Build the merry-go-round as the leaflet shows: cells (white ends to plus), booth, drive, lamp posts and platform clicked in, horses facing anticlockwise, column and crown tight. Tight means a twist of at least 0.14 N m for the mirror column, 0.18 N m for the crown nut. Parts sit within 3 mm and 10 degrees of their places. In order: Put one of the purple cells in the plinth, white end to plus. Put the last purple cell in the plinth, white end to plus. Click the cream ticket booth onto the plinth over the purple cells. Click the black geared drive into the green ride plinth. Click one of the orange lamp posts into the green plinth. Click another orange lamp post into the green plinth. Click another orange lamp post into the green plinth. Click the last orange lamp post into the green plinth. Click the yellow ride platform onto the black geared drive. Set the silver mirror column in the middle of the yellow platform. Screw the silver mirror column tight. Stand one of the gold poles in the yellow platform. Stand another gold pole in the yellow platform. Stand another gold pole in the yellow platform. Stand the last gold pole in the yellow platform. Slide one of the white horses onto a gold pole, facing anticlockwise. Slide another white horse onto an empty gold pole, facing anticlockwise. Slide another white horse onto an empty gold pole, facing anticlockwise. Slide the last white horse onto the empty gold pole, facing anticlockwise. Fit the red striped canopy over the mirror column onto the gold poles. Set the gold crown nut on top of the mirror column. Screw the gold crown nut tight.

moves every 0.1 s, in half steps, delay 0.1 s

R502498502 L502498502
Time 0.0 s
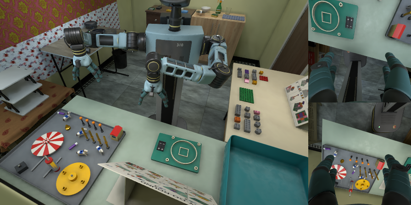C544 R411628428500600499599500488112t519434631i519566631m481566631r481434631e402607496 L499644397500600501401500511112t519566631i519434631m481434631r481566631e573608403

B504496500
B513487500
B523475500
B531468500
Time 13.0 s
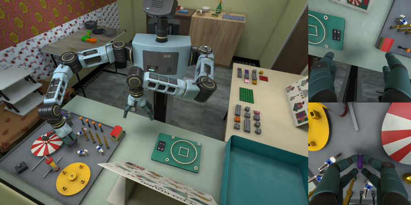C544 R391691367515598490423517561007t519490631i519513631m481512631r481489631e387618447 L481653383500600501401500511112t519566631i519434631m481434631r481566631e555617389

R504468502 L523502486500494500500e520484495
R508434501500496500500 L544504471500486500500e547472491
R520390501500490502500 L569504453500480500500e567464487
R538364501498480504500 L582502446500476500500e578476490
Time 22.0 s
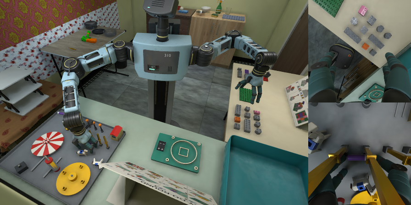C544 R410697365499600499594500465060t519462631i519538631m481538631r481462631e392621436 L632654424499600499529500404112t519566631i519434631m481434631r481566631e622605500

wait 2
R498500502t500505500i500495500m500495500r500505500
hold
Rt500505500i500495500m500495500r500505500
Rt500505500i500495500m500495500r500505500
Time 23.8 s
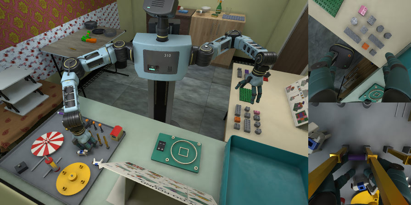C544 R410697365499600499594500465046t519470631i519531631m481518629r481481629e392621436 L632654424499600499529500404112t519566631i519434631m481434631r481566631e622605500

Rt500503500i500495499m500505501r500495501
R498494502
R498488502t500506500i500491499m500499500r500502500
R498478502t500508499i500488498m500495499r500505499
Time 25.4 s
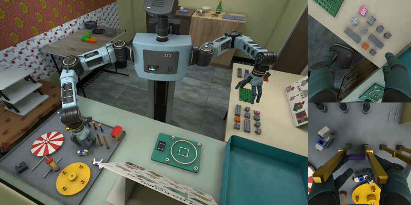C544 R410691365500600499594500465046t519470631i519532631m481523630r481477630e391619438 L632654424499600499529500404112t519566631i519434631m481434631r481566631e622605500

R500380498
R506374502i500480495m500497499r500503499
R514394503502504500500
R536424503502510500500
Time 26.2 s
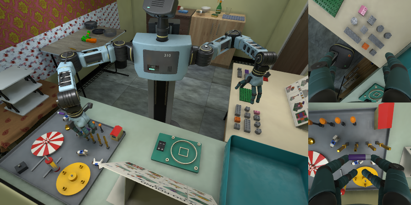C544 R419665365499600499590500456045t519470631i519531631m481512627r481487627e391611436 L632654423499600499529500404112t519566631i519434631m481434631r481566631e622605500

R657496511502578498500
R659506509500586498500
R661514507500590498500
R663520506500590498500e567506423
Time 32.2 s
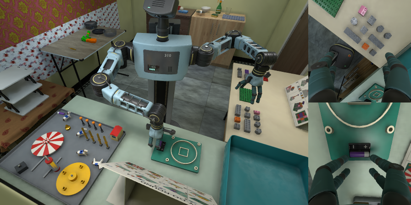C544 R504689368499600501470501405045t519469631i519531631m481531631r481469631e437623403 L632654424499600499529500404112t519566631i519434631m481434631r481566631e622605500

Rt500505500i500495500m500495500r500505500
Rt500505500i500494500m500495500r500505500
Rt500505500i500494500m500495500r500505500
Rt500505500i500494500m500495500r500505500
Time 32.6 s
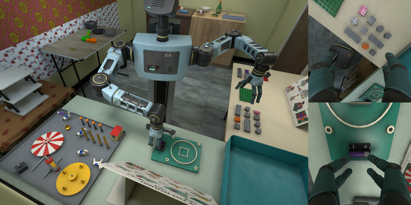C544 R504689368499600501470501405034t519476631i519525631m481525631r481474631e437623403 L632654424499600499529500404112t519566631i519434631m481434631r481566631e622605500

Rt500505500i500494500m500495500r500505500
Rt500505500i500494500m500495500r500505500
Rt500505500i500494500m500495500r500505500
Rt500505500i500494500m500495500r500505500
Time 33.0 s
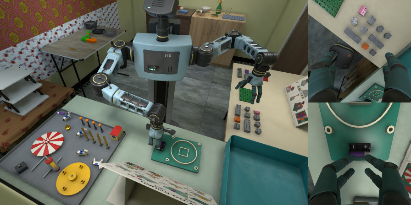C544 R504689368499600501470501405021t519482631i519518631m481519631r481480631e437623403 L632654424499600499529500404112t519566631i519434631m481434631r481566631e622605500

Rt500505500i500494500m500495500r500505500
Rt500505500i500494500m500495500r500505500
Rt500505500i500494500m500495500r500505500
Rt500505500i500494500m500495500r500505500
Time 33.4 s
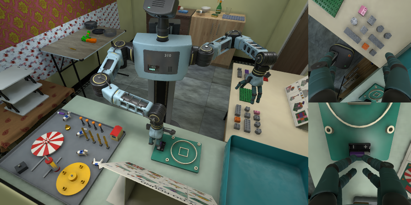C544 R504689368499600501470501405006t519488631i519511631m481513631r481486631e437623403 L632654424499600499529500404112t519566631i519434631m481434631r481566631e622605500

Rt500505500i500494500m500495500r500505500
Rt500505500m500495500r500505500
Rm500495500r500505500
Rm500496500r500505500
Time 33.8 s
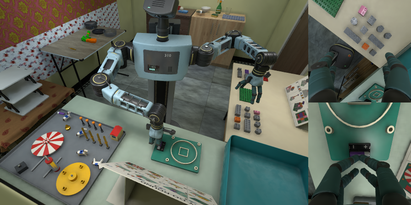C544 R504689368499600501470501405000t519493631i519506632m481508631r481491631e437623403 L632654424499600499529500404112t519566631i519434631m481434631r481566631e622605500

Rt500505498i500492497m500495498r500505498
Rt500509496i500487494m500489495r500510495
Rt500511494i500483491m500485492r500514492
Rt500512494i500482490m500484491r500516492
Ri500482490r500515492
R500500502
R500504502
R500508502
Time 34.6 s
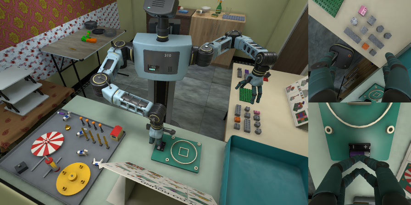C544 R504689368499600501470501405000t519495631i519506632m481505631r481494631e437623403 L632654424499600499529500404112t519566631i519434631m481434631r481566631e622605500

R498510502
R498510502
R498510502
R498512502
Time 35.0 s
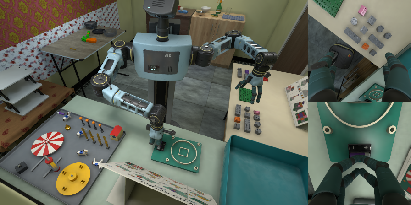C544 R504690368499600501470500405000t519495631i519505631m481505631r481494631e437623403 L632654424499600499529500404112t519566631i519434631m481434631r481566631e622605500

R498516502
R496520502500500500500
R498500500
hold
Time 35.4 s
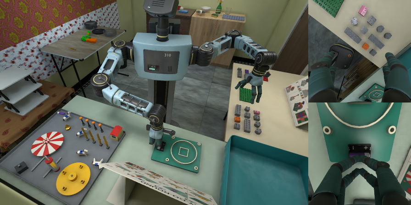C544 R504691368500600500470500405000t519495631i519505631m481505631r481494631e437624403 L632654424499600499529500404112t519566631i519434631m481434631r481566631e622605500

hold
hold
hold
hold
R494486504
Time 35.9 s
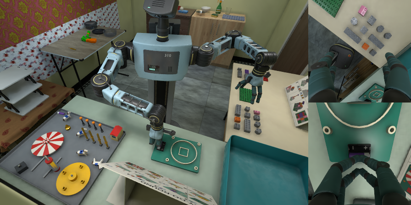C544 R504690368499600501470500405000t519495631i519505631m481505631r481494631e437624403 L632654424499600499529500404112t519566631i519434631m481434631r481566631e622605500

R488470505
R473456512
R451452522500500502500
R422454534500500504500
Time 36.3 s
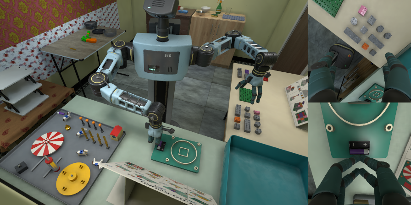C544 R502686369499600500470500405000t519495631i519506631m481505631r481494631e435622404 L632654423499600499529500404112t519566631i519434631m481434631r481566631e622605500

R397458543
R379464553502500506500e393472550
R372470557504500506500e394476560
R366474558505500508500e397476570
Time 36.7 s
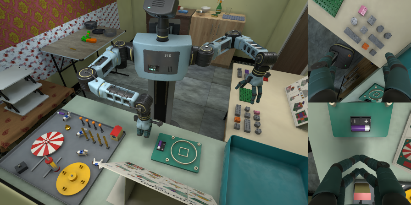C544 R486680375497600500470499405000t519495631i519506631m481505631r481494631e421619408 L632654424498600499529500404112t519566631i519434631m481434631r481566631e622605500

R364478558505500508500e401482579
R366482556505498510500e408480585
R365484554505500510500
R366490556505500510500
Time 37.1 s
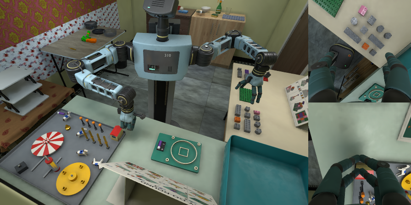C544 R464676384494600501471499404000t519495631i519506631m481505631r481494631e404615420 L632654424498600499529500404112t519566631i519434631m481434631r481566631e622605500

R364494558505500510500
R360496558505500510500
R360498556505498510500
R361496554505500510500
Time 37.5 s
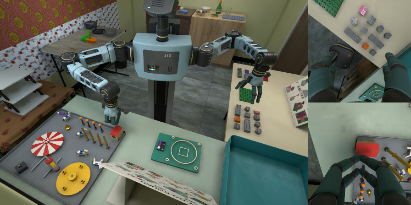C544 R442675392489599503471499404000t519495631i519506631m481505631r481494631e391614437 L632654424498600499529500404112t519566631i519434631m481434631r481566631e622605500

R365494554505500512500
R368494556505500512500
R368496556505498512500
R366498556505498512500
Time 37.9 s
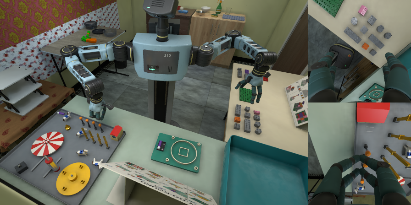C544 R420674400484599505471500404000t519495631i519506631m481505631r481494631e384613456 L632654424499600499529500404112t519566631i519434631m481434631r481566631e622605500

R361500554503500512500
R362504556503500510500
R364506558503500510500
R368506560503500510500e514500585 Le500500502
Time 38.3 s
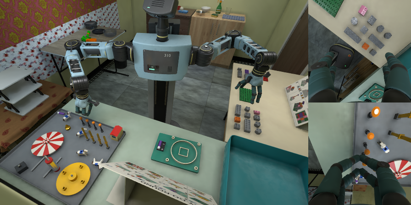C544 R399674408479598506472500404000t519495631i519506631m481505631r481494631e383612474 L632654424499600499529500404112t519566631i519434631m481434631r481566631e622605500

R370506559505500510500
R370510559503500510500
R366514560503498510500
R364514562503498510500
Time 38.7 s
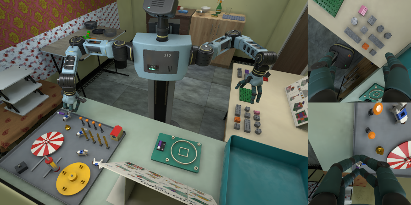C544 R377676416475597507472500404000t519495631i519506631m481505631r481494631e385612487 L632654424499600499529500404112t519566631i519434631m481434631r481566631e622605500

R362514562e513498539
R364518558503500508500e508500526
R371522551e503502512
R400526537502500506500e498502500
